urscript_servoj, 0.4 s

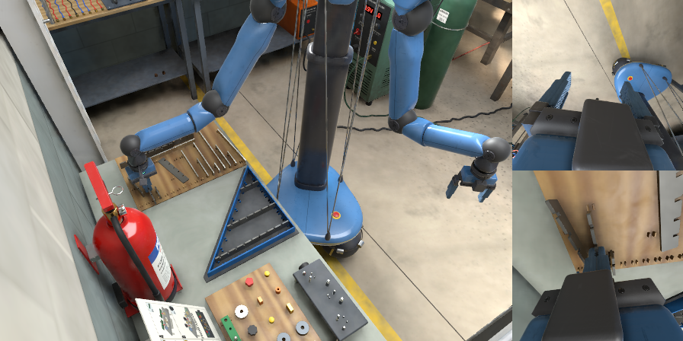R joints 50 30 59 0 -89 89, 422 -621 32, 0 0 -100, -66 75 0, 5. L joints 48 8 106 0 -114 -48, 343 503 111, 0 0 -100, 0 -100 0, 94. Torso joints 676. Base. Camera 1222 -51 1154, -64 -12 -76, -17 99 -2
servoj([0.8703, 0.5231, 1.0298, -0.0010, -1.5529, 1.5507]) # right
rq_move(242) # right
servoj([0.8296, 0.1326, 1.8568, 0.0000, -1.9895, -0.8292]) # left
rq_move(0) # left
set_torso([0.676])
set_base([0.000, 0.000, 0.0000])

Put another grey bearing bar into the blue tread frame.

servoj([0.8720, 0.5157, 1.0862, -0.0010, -1.6020, 1.5489]) # right
rq_move(255) # right
servoj([0.8307, 0.1326, 1.8563, 0.0005, -1.9891, -0.8301]) # left
set_base([0.000, 0.000, 0.0005])
